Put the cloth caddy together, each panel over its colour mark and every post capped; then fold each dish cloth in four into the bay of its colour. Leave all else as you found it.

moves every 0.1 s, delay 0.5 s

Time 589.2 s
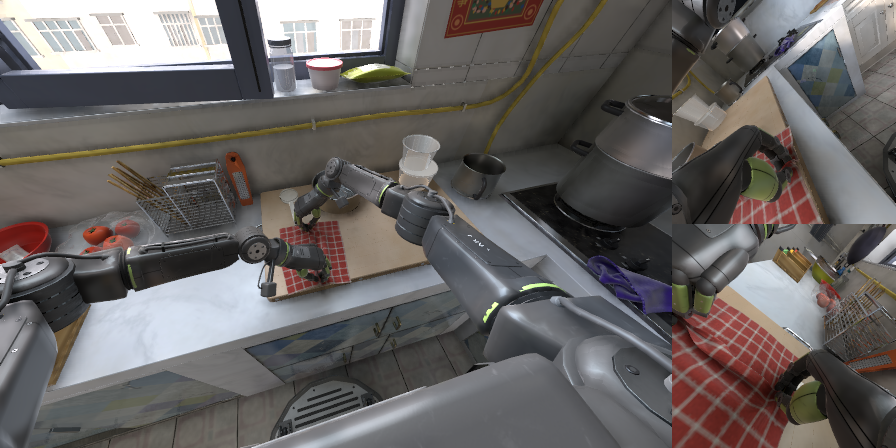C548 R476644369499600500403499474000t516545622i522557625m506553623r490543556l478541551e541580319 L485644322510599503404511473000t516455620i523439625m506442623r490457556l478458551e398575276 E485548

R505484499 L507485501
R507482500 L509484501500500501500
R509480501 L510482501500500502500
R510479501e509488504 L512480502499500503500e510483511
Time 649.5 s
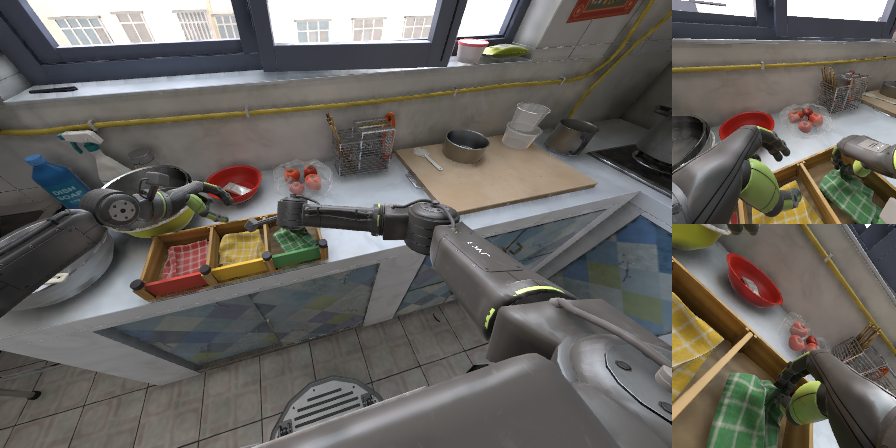C548 R467635366506598516469486594000t517543622i525557625m508555624r490543556l478542551e548584318 L425608352559579516515509402047t515484625i524422625m507422626r490460566l478461559e376572248 E485548

R504474496497497501500t504527486
R505473497498497502500
R505473497498497502500
R504474496497497501500
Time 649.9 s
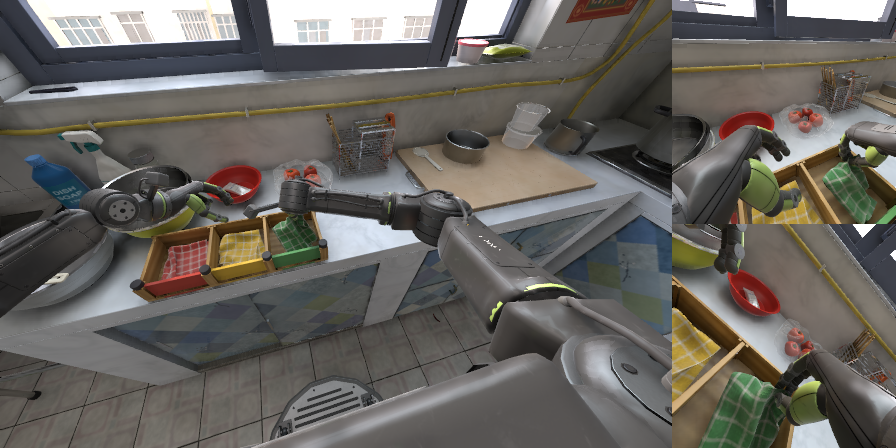C548 R467624365503599512465490593000t516543622i522557625m503554623r490543556l478542551e551579320 L425608352559579516515509402047t515484625i524422625m507422626r490460566l478461559e376572248 E485548

R504475495497497501500
R504477496498497502500
R503483497498498501500
R502488498
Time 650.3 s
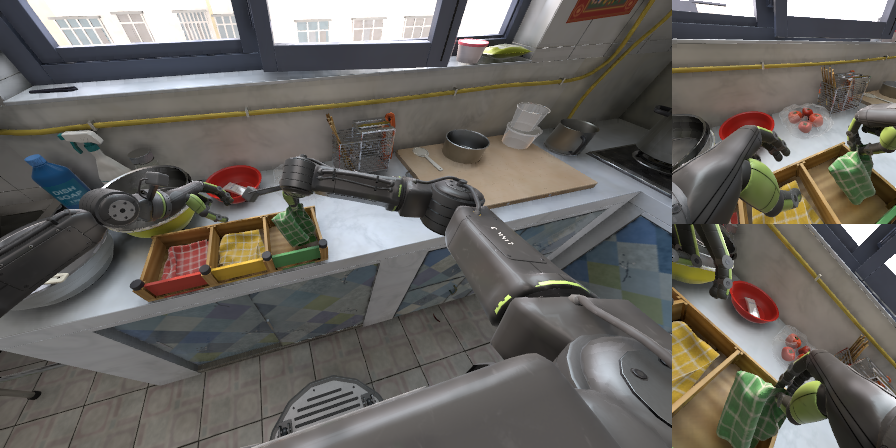C548 R469614363501600509461492592000t516544622i522558625m503554623r490543556l478542551e555574322 L425608352559579516515509402047t515484625i524422625m507422626r490460566l478461559e376572248 E485548

R502494499499499500500
hold
hold
R501499499
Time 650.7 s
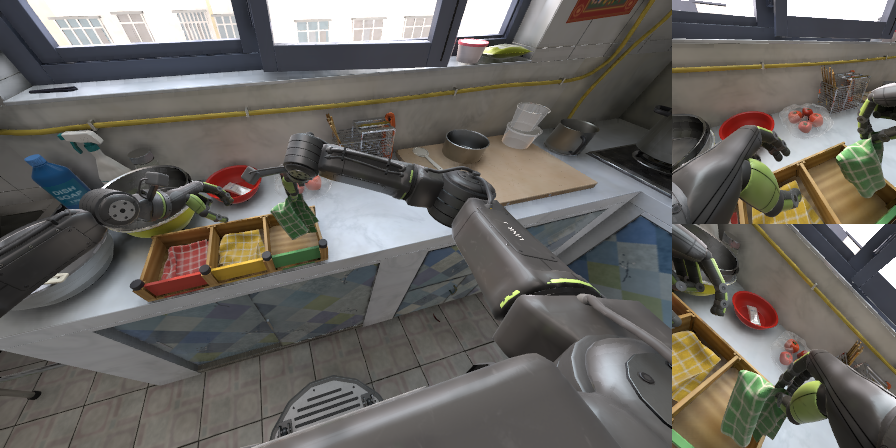C548 R470604362498600505457494590000t516544622i522558625m503554623r490543556l478542551e556570322 L425608352559579516515509402047t515484625i524422625m507422626r490460566l478461559e376572248 E485548

hold
hold
hold
hold
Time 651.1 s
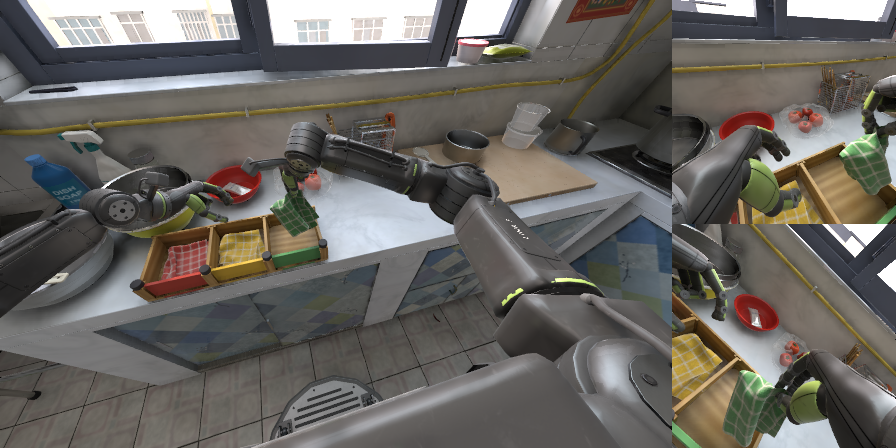C548 R470602362498600504456496590000t516544622i522558625m503554623r490543556l478542551e556570323 L425608352559579516515509402047t515484625i524422625m507422626r490460566l478461559e376572248 E485548

hold
hold
hold
hold
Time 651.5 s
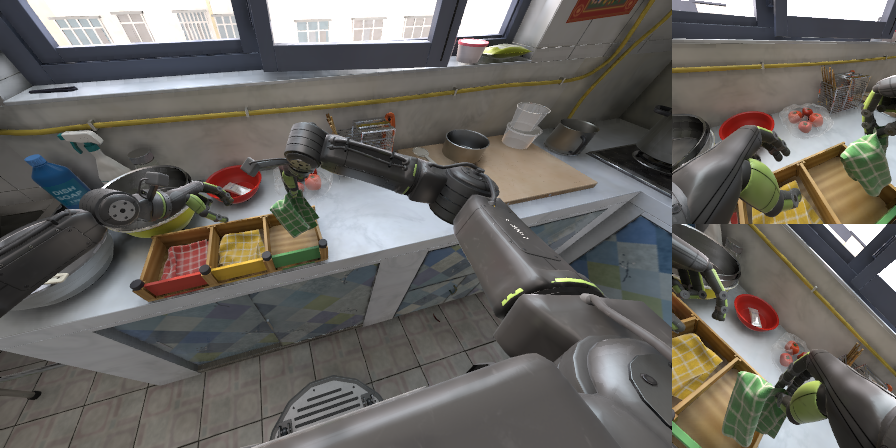C548 R470602362498600504456496590000t516544622i522558625m503554623r490543556l478542551e556570323 L425608352559579516515509402047t515484625i524422625m507422626r490460566l478461559e376572248 E485548

hold
hold
hold
hold
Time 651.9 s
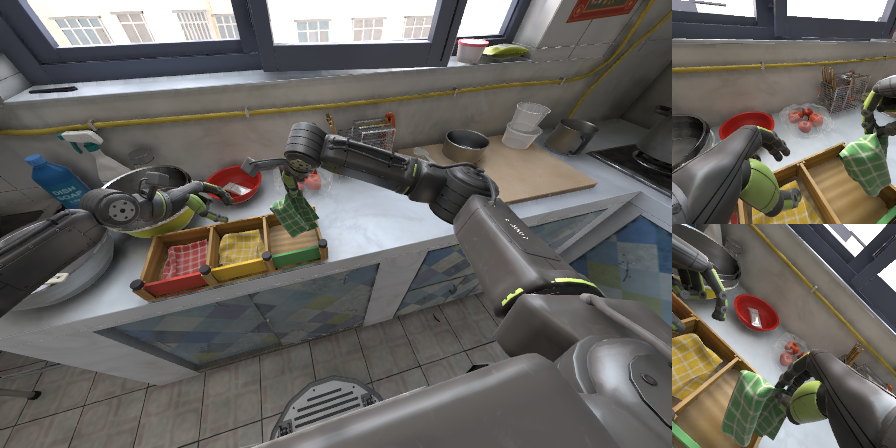C548 R470602362498600504456496590000t516544622i522558625m503554623r490543556l478542551e556570323 L425608352559579516515509402047t515484625i524422625m507422626r490460566l478461559e376572248 E485548

hold
L504498502498500500500
L509497504495501499500
L514494507492503499500
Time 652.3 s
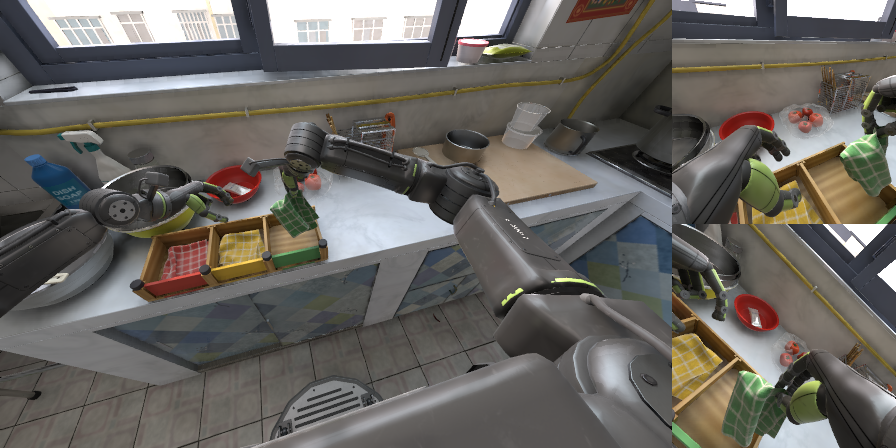C548 R470602362498600504456496590000t516544622i522558625m503554623r490543556l478542551e556570323 L425608352559579516515509402047t515484625i524422625m507422626r490460566l478461559e376572248 E485548

L518493508489505499500
L520493509488505499500
L521493510488505500500
L521492510488505500500
L520492509487504499500
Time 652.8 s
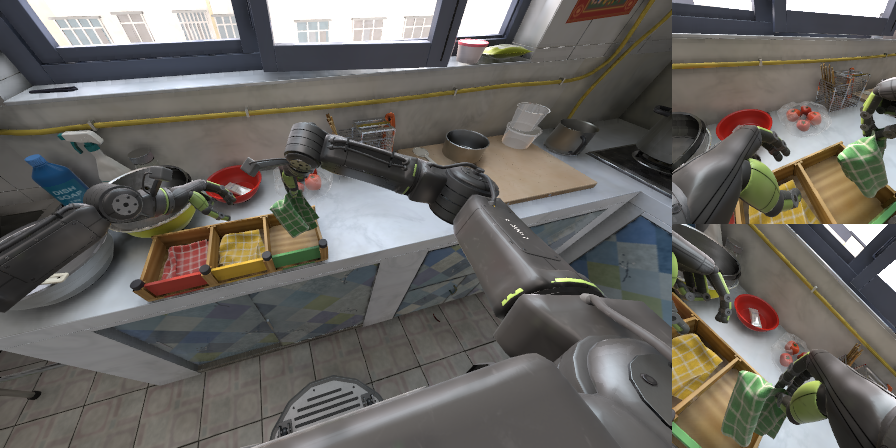C548 R470602362499600504456496590000t516544622i522558625m503554623r490543556l478542551e556570323 L428607354561579509513501401047t515484625i524422625m507422626r490460566l478461559e378572253 E485548

L519493509487504499500
L519493509488505499500
L519494507490504500500
L518496505492503500500
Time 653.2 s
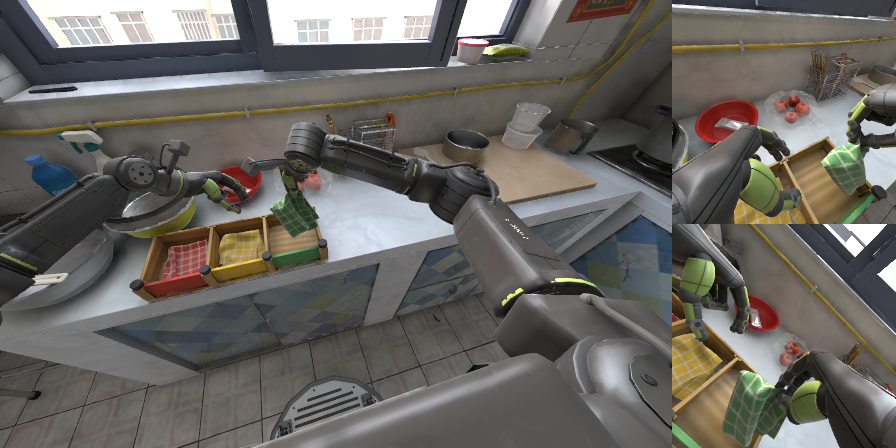C548 R470602362499600504456496590000t516544622i522558625m503554623r490543556l478542551e556570322 L436605358562578490506483402047t515484625i524422625m507422626r490460566l478461559e385569265 E485548

L515500501495502500500
L512504498
L510506496
L510507495
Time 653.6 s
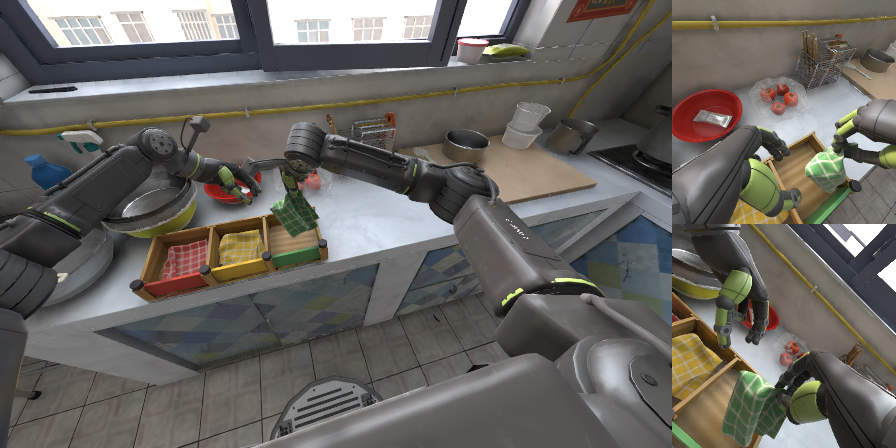C549 R470602361498600504456496590000t516544622i522558625m503554623r490543556l478542551e556570322 L444602361562574472499466406047t515484625i524422625m507422626r490460566l478461559e397565277 E485548

L510507496e501501500
L510506497
L510504497
L509505496
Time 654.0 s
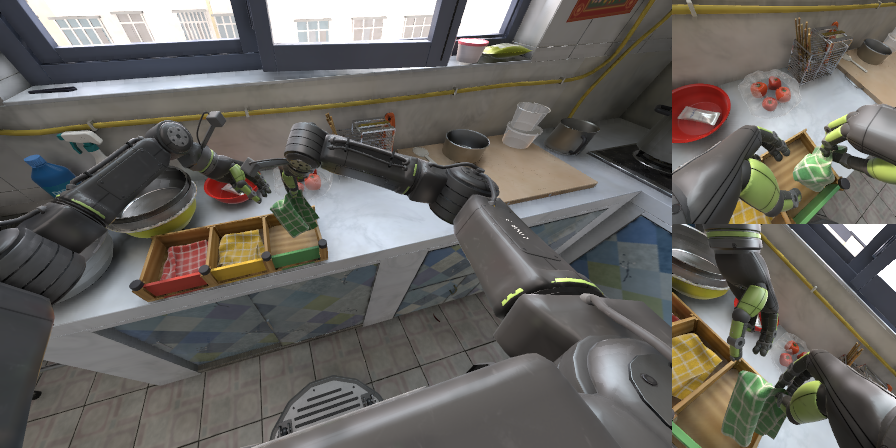C549 R470602361498600504456496590000t516544622i522558625m503554623r490543556l478542551e556570322 L449603361561572468497461408047t515484625i524422625m507422626r490460566l478461559e400565279 E485548

L507505496
L505505496
L505504496
L505505496
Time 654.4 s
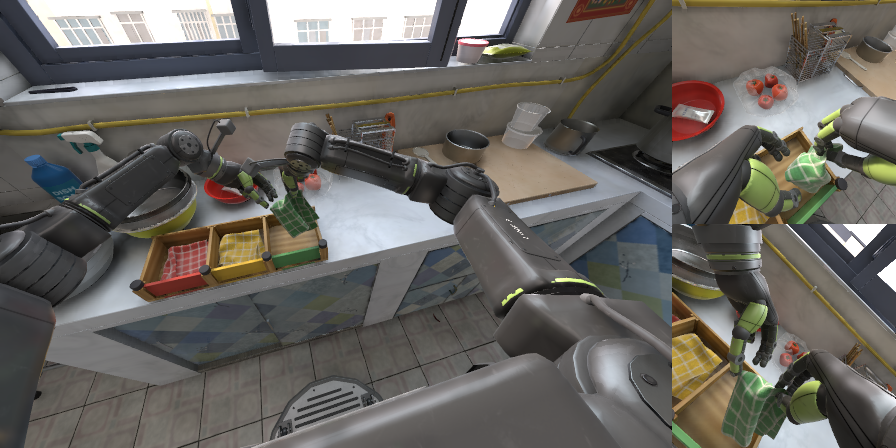C548 R470602361498600504456496590000t516544622i522558625m503554623r490543556l478542551e556570322 L453607360561572468497461408047t515484625i524422625m507422626r490460566l478461559e400566279 E485548

L505505497
L505505497
L505503497
L503501497
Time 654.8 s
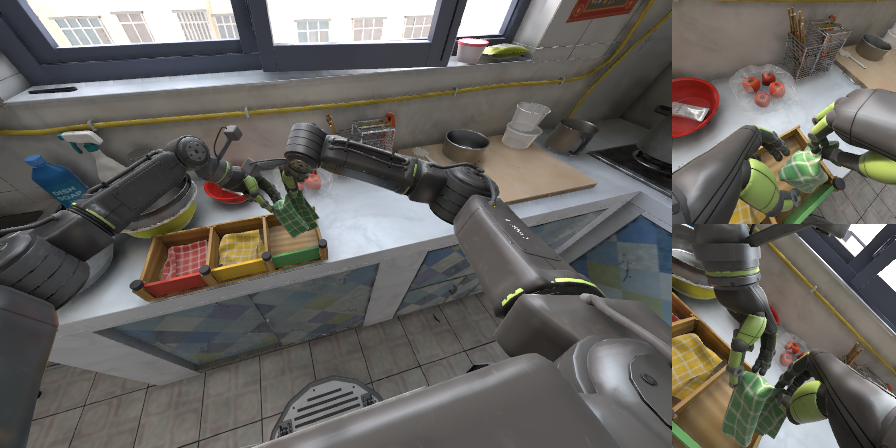C548 R470602361498600504456496590000t516544622i522558625m503554623r490543556l478542551e556570322 L456609359561572468497461408047t515484625i524422625m507422626r490460566l478461559e400568279 E485548

hold
hold
hold
hold
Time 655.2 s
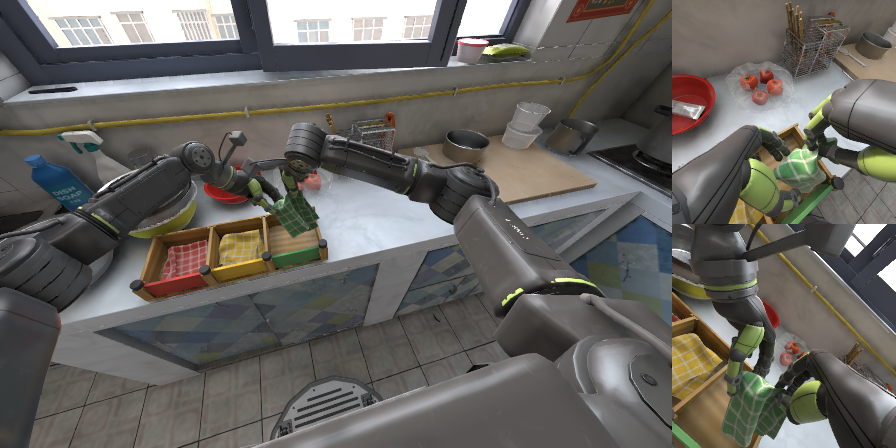C548 R470602361498600504456496590000t516544622i522558625m503554623r490543556l478542551e556570322 L457612358561572468497461408047t515484625i524422625m507422626r490460566l478461559e400569279 E485548

hold
L500499499
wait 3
L501500498
L502501498
L502501499
L502501499
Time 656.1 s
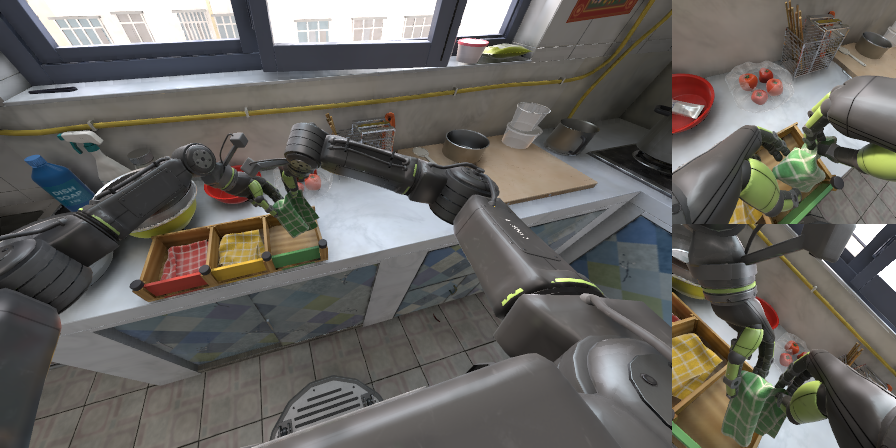C548 R470602361498600504456496590000t516544622i522558625m503554623r490543556l478542551e556570322 L457612358561572468497461408047t515484625i524422625m507422626r490460566l478461559e400569278 E485548

hold
hold
Lt500498500m500501500
Lt501491499i500504500m500504499r500500499
Lt500497500m500504500r500501500
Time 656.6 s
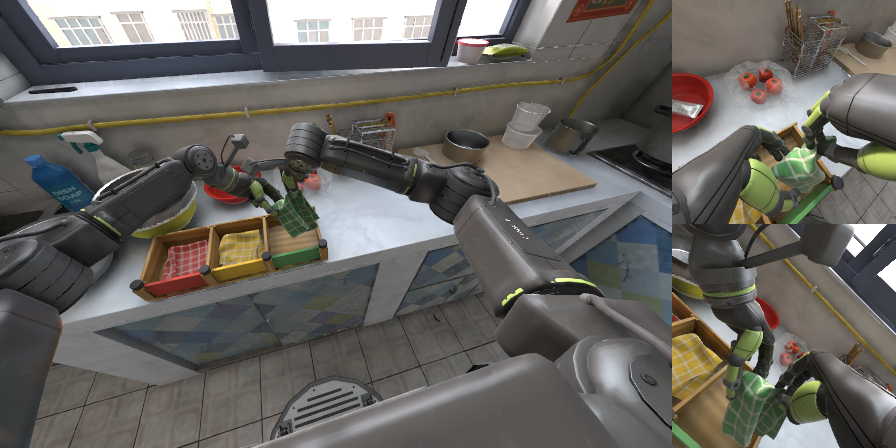C548 R470602361498600504456496590000t516544622i522558625m503554623r490543556l478542551e556570322 L458613358561572468497461408047t515484625i524422625m507422626r490460566l478461559e400570279 E485548

Lt500490499i499505500m500505499r500500499l500500499
Lt499498500i500504500m500504500r500500501l501500500
Lt500494499i500504499m500503499r500499500
Lt501486496i499509498m499508498r500500497l500499498
Lt502480494i499511497m499510497r500500497l501500497
Lt502481494i499510498m500510497r500500497l501500497
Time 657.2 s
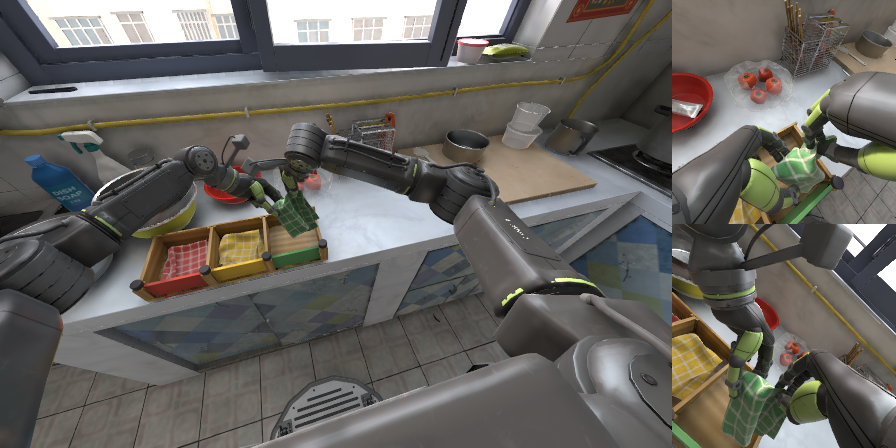C548 R470602361498600504456496590000t516544622i522558625m503554623r490543556l478542551e556570322 L458613358561572468497461408038t515479624i524426625m507426625r490460566l478461559e400570279 E485548

Lt502482493i499510497m500510497r500500497l501499498
Lt501486495i499509498m500509498l500500498
Lt501486494i499510497m500509497r500500497l500500498
Lt501485493i499511497m500509497l500500498
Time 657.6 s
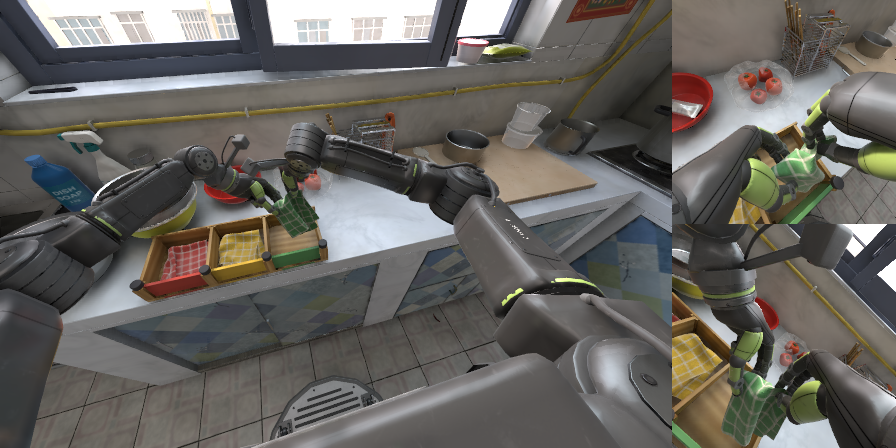C548 R470602361498600504456496590000t516544622i522558625m503554623r490543556l478542551e556570322 L458613358561572468497461408018t516467622i523434624m506433624r490460564l479461558e400570279 E485548

Lt502483492i499513496m499511496r500499497l500499498
Lt502482492l500499498
Lt502480491i498514495m499512495r500499498l500499498
Lt502480490i498515495m500513495r500499498
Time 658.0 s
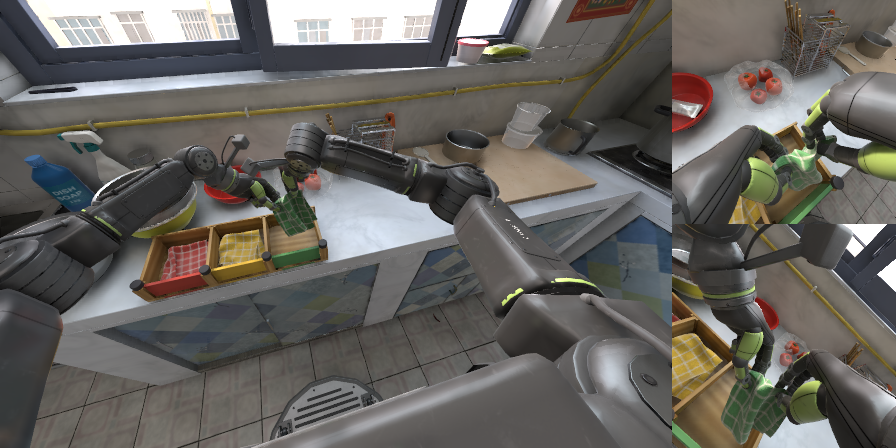C548 R470602361498600504456496590000t516544622i522558625m503554623r490543556l478542551e556570322 L458613358561572468497461408000t517455619i522440623m506440622r490460561l479460555e400570279 E485548

Lt502479489m500514494l500499499
Li498516494r500499499
Lt501477488i497517493m498514493r499499499
hold
hold
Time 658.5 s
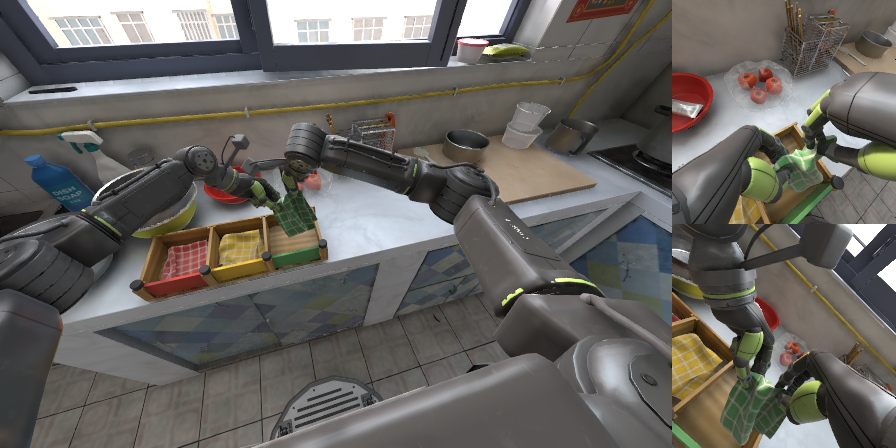C548 R470602361498600504456496590000t516544622i522558625m503554623r490543556l478542551e556570322 L458613358561572468497461408000t517455620i523441624m506441624r490459557l478459552e400570279 E485548

Lm500514493
Lr500499500
hold
hold
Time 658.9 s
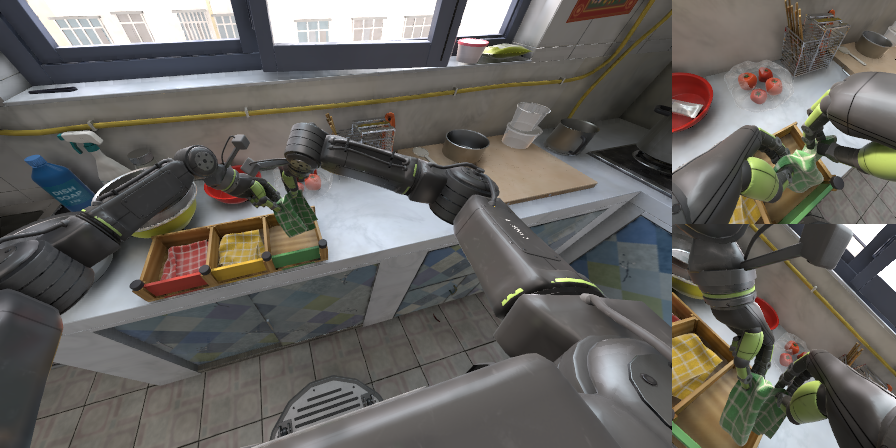C548 R470602361498600504456496590000t516544622i522558625m503554623r490543556l478542551e556570322 L458613358561572468497461408000t518456621i525441625m505442624r490458556l478458551e400570279 E485548

hold
R501499499500500501500 L500498499501500501500
R502499499500499502500 L500496498503500502500
R503499499500498503500 L499494497505500504500
R503499499499497503500 L498493496506500506500
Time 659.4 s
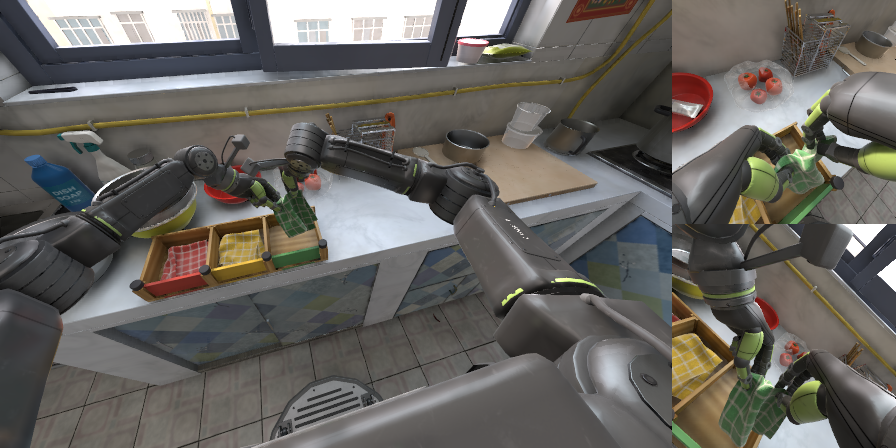C548 R470602361498600504456496590000t516544622i522558625m503554623r490543556l478542551e556570322 L458613358561572468497461408000t519456621i525441625m506443624r490457556l478458551e400570279 E485548

R503499499499496504500 L498491496507500507500
R503498499499495505500 L499491496508500507500
R504499499498496505500 L498491496508500508500
R504499498498496504500 L499491496508501508500
R503499498499496504500 L499491496508501507500
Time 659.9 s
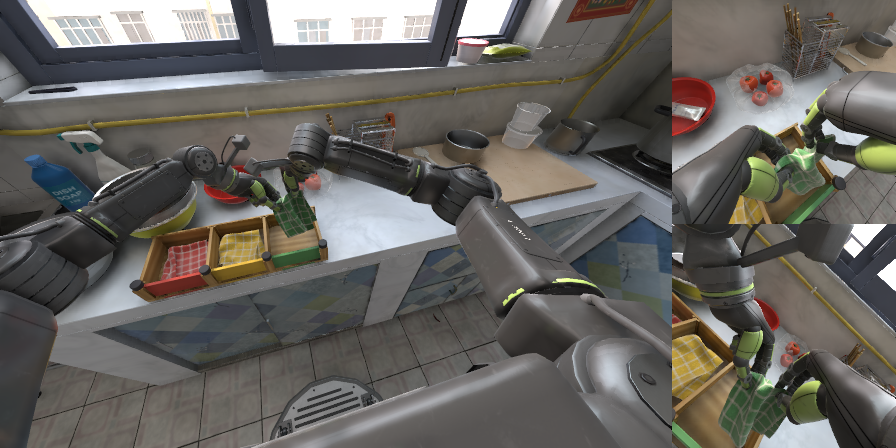C548 R471602361495600504455495589000t516544622i522558625m503554623r490543556l478542551e559571322 L458612357558576472499466406000t519456621i525441625m506443624r490457556l478458551e398568277 E485548

R503499498499496504500 L499492496508502507500
R503499498499497504500 L499492496509502507500m499514493e495491497
R503499499500498503500 L500493496509503507500
R503499498500498502500 L500493496508503506500
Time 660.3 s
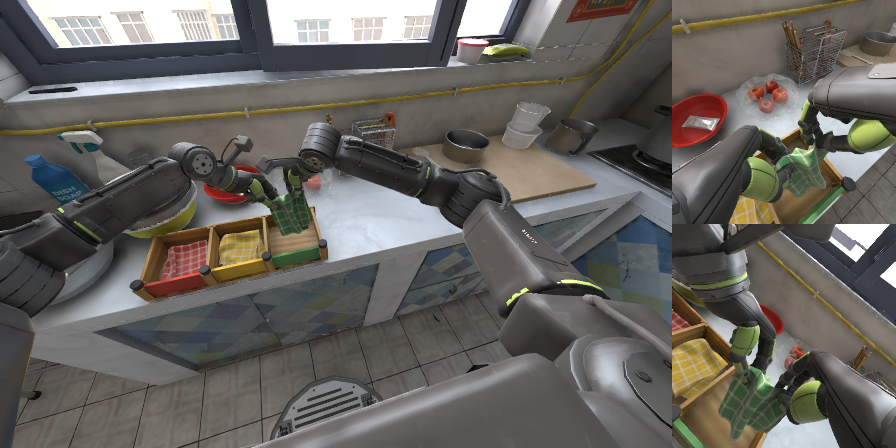C548 R471602361489599500450494586000t516544622i522558625m503554623r490543556l478542551e563573321 L456609356549585481502477403000t519456621i525441625m506443624r490457556l478458551e394565275 E485548

R503499497500498502500 L500492496508503506500
R503500498500498503500 L500492496508503506500
R503500498499498502500 L500493496508503507500
R503499498499498502500 L500494496508503507500
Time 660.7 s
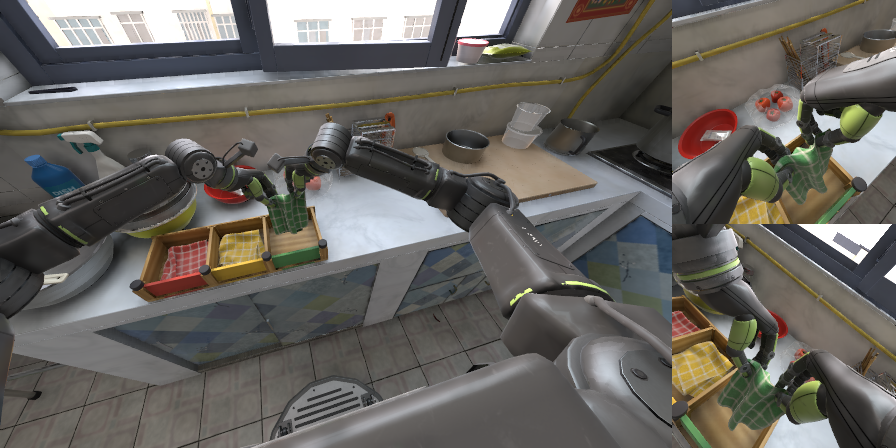C548 R472602361483599499446492583000t516544622i522558625m503554623r490543556l478542551e567574320 L455606356539592491501490401000t519456621i525441625m507443624r490457556l478458551e391561273 E485548

R503499499500499502500 L499493496507503506500
R503500499500499501500 L499495497505502504500t500476488
R503499499500499501500 L499496498504502502500
L499498498502501501500
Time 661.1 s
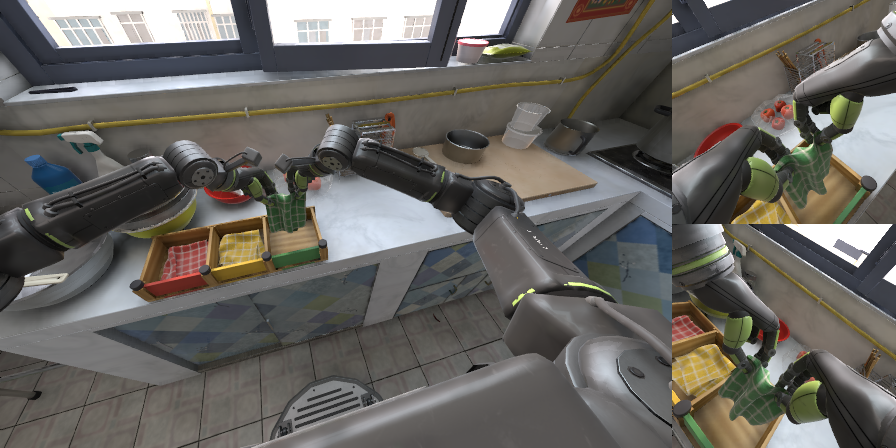C548 R473602360479598498443490582000t517544622i522558625m503553623r490543556l478542551e569575319 L455603355530595500497501400000t519456621i525441625m507443624r490457556l478458551e390560271 E485548

Li495518493m498514493
Li495519493
hold
Lt501475487m499514493
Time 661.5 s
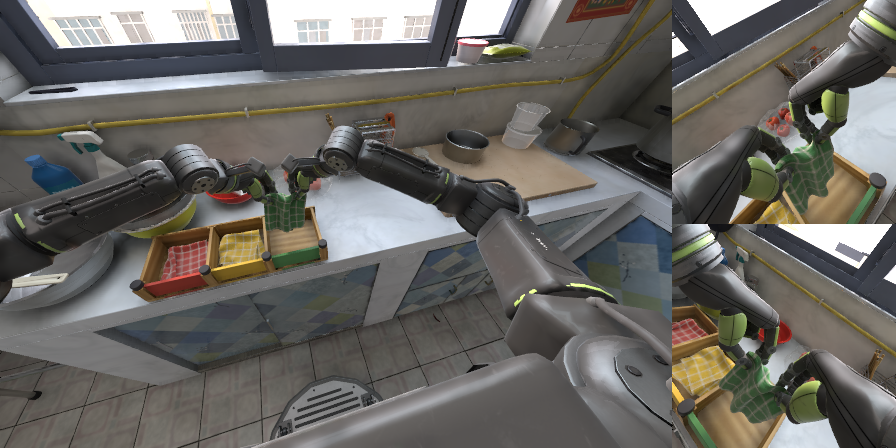C548 R473602360477597496442489580000t517545622i522558625m503553623r490543556l478542551e571576319 L455602354522597509492511401000t519455621i525441625m507443624r490457556l478458551e388559270 E485548

Li498520492
hold
Lm502512494
Lt499475487
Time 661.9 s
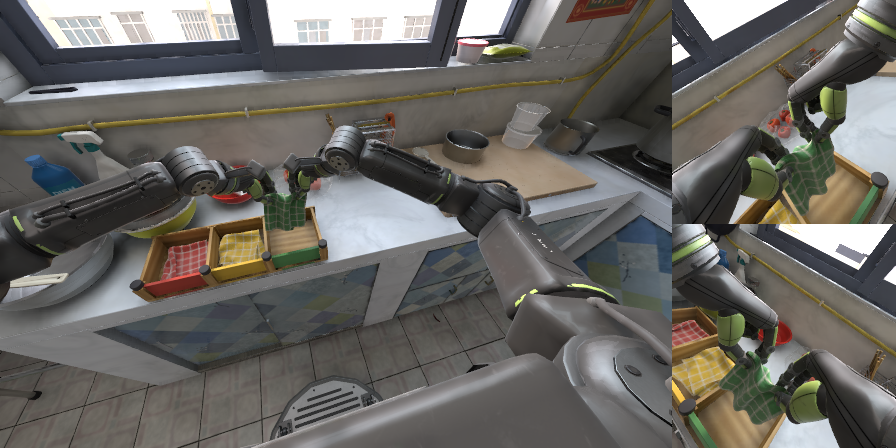C548 R474602360476597496442489580000t517545622i522558625m503553623r490543556l478542551e571576319 L455602354522597509492511401000t518455621i523440626m505444624r490457556l478458551e388559270 E485548

hold
Lt498474486i492521492
Lm498508496
Li493522491
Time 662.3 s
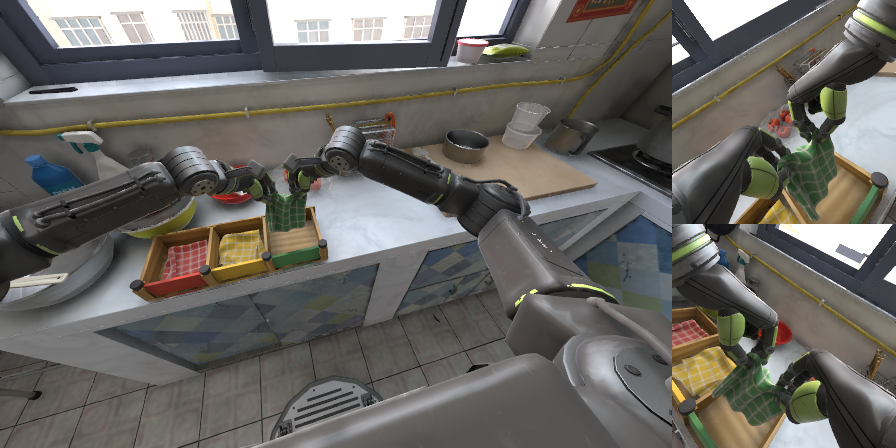C548 R474602360476597496442489580000t517545622i522558625m503553623r490543556l478542551e571576319 L455602354522597509492511401000t521454621i527441626m504451621r490457556l478458551e388559270 E485548

Li496523491
hold
Lm502505497
Li503524490
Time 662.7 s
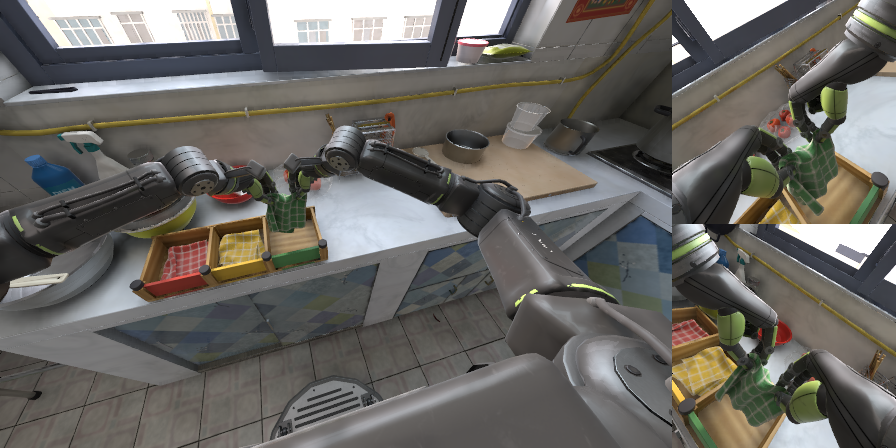C548 R474602360476597496442489580000t517545622i522558625m503553623r490543556l478542551e571576319 L455602354522597509492511401000t522454622i525440627m506451622r490457556l478458551e388559270 E485548

hold
Lm501506496
hold
hold
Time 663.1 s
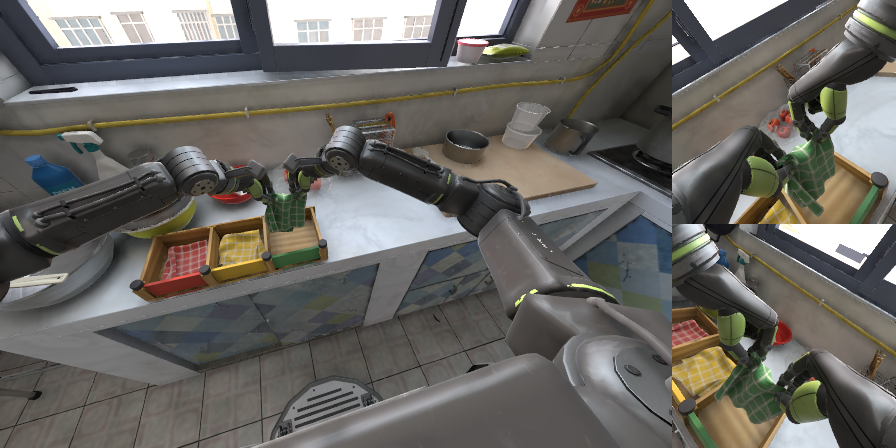C548 R474602360476597496442489580000t517545622i522558625m503553623r490543556l478542551e571576319 L455602354522597509492511401000t519452621i516439627m503454620r490457556l478458551e388559270 E485548

hold
hold
hold
Lm499506497
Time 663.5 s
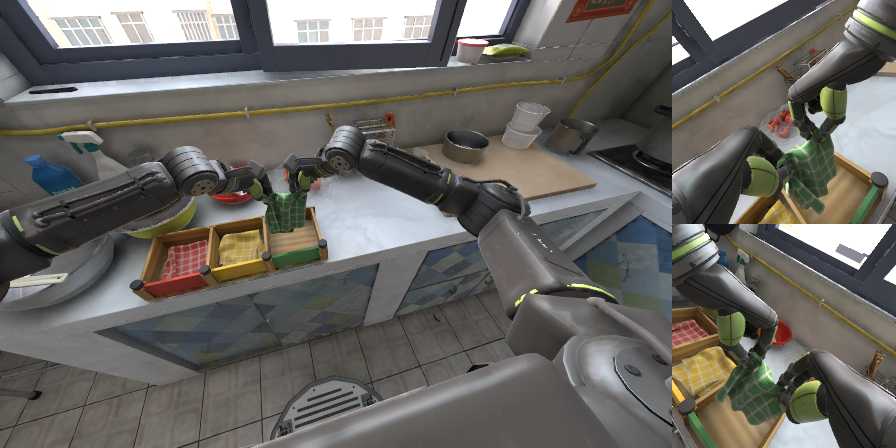C548 R474602360476597496442489580000t517545622i522558625m503553623r490543556l478542551e571576319 L455602354522597509492511401000t523452621i517440626m506453621r490457556l478458551e388559270 E485548

hold
hold
hold
hold
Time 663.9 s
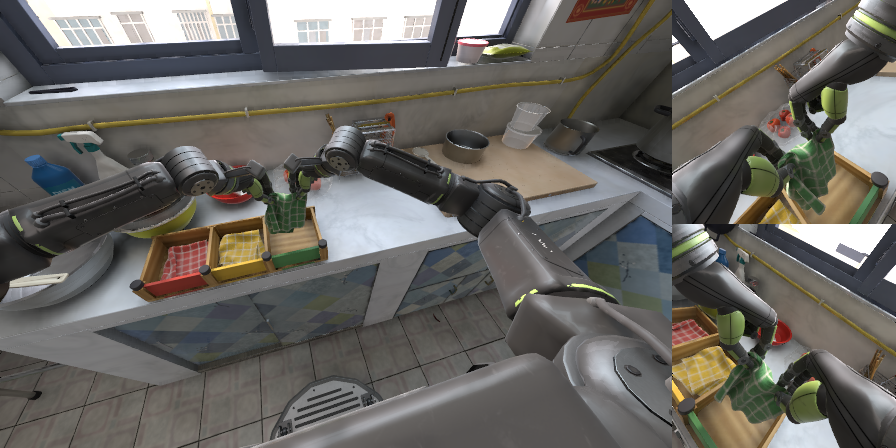C548 R474602360477597496442489580000t517545622i522558625m503553623r490543556l478542551e571576319 L455602354522597509492511401000t523452621i518440626m506454620r490457556l478458551e388559270 E485548

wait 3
R501500497 L500499497
R502500494 L501500494
R504500490 L502500490
R505501487501500499500e507498499 L502500487500500501500
R506501484 L502500485
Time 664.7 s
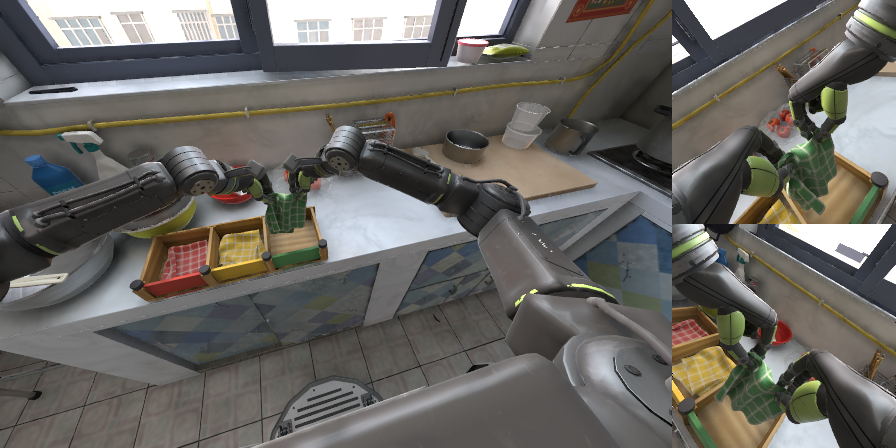C548 R474602360477597496442489580000t517545622i522558625m503553623r490543556l478542551e571576319 L455602354522597509492511401000t523452621i518440626m506454621r490457556l478458551e388559270 E485548

R506501484500500499500 L502501483e496499495
R506501484 L503501483e496498495
R506501484500500499500 L503501483
R506503484 L502502483499500501500
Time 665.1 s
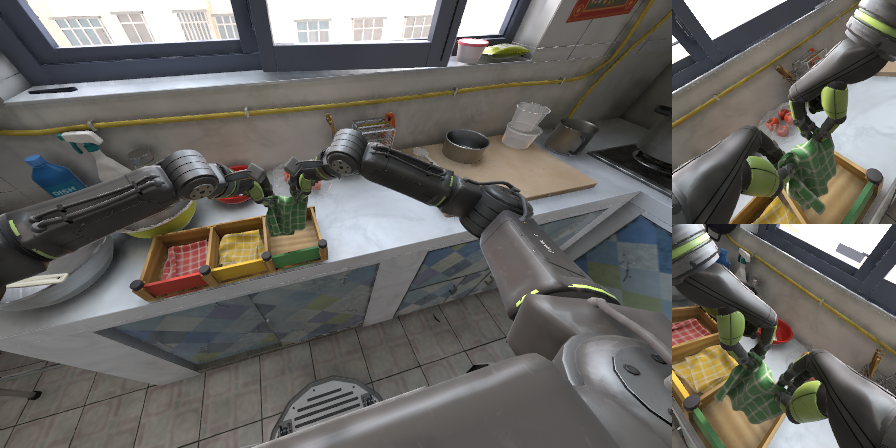C548 R475602356477597497442489580000t517545622i522558625m503553623r490543556l478542551e573576318 L456602351521597509491511401000t523452621i518440626m506454621r490457556l478458551e387559269 E485548

R506501484500500499500 L502500484
R507502484 L502501484
R507504485i498481492 L502502484
R506505485500500499500 L502503484
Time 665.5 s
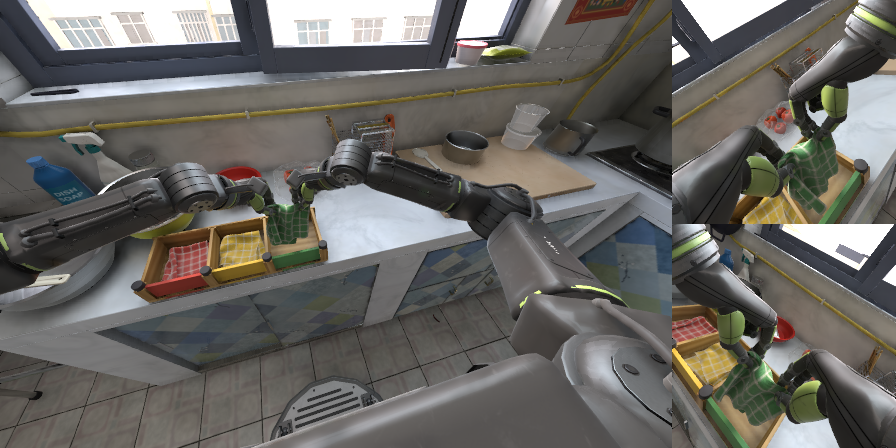C548 R477604349478597497442489580000t517545622i522558625m503553623r490543556l478542551e576577317 L457604343521597509491511401000t523452621i518440626m506454621r490457556l478458551e385560266 E485548

R506504485m502488494 L502503484
R506504485 L502503483
R507504485 L502503483
R506504486t501526486i499480492m499487493 L502503484
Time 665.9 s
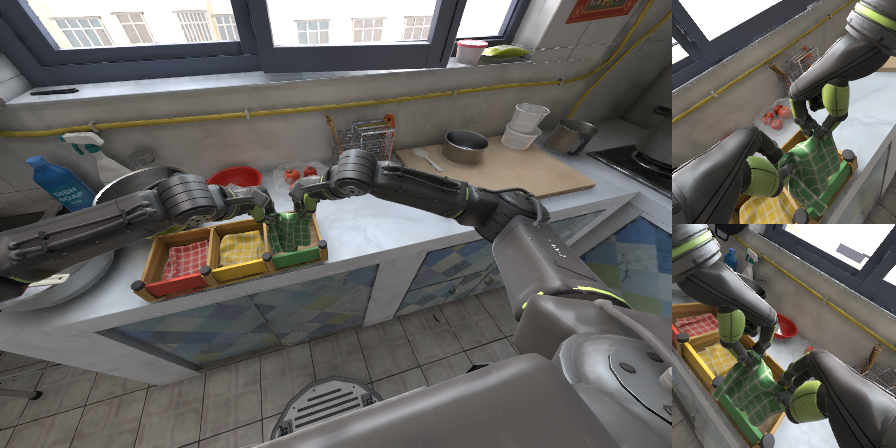C548 R479605343478597497441489580000t518545622i521559626m503553623r490543556l478542551e579578316 L459605337520598509491511401000t523452621i518440626m506454621r490457556l478458551e383561264 E485548

R505503487 L502502486e499500498
R504502490 L501502490e498498498
R504501493t500527485i499479491 L500501493
L500499496
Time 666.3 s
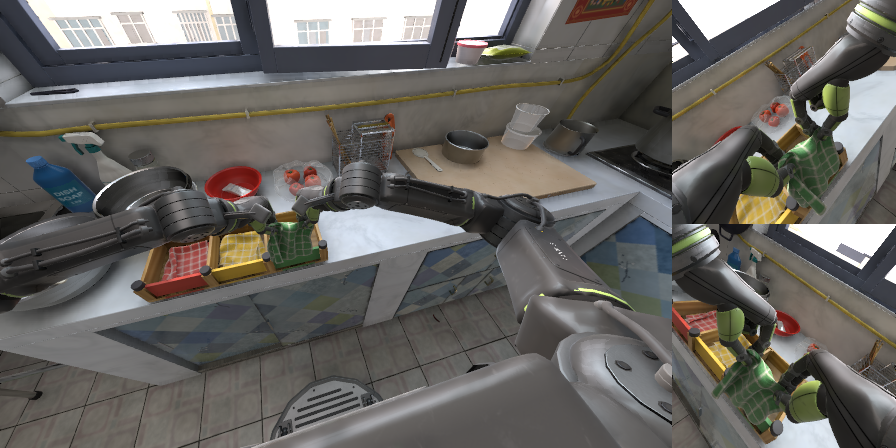C548 R481607337478598497441489580000t519545622i521559626m507553624r490543556l478542551e581580314 L460607331520598509491511401000t523452621i518440626m506454621r490457556l478458551e382563262 E485548

hold
R501500500
hold
hold
